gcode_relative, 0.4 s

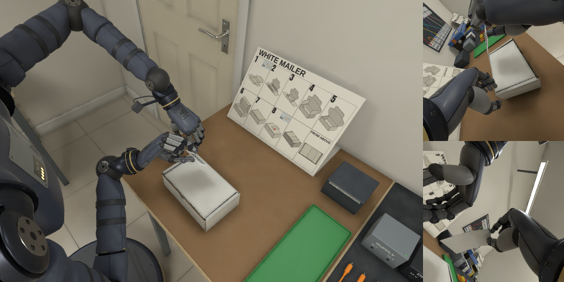R 450 -74 1013, 71 -64 -28, 51 21 83, 3, tips 15 34 124, 16 59 126, 7 44 74, -10 40 66, -22 39 60. L 491 41 917, 1 -3 -100, -31 95 -3, 30, tips 15 -24 124, 21 -69 125, 4 -69 125, -12 -70 122, -27 -72 109. Base. Camera 245 -478 1569, 37 55 -75, 84 -55 1

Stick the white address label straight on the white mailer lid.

T1 G91 G1 X11.0 Y0.4 Z-30.9 A1.8 B0.2 C1.2 S2.4
T1 M100 (thumb) -0.1 1.2 -0.8
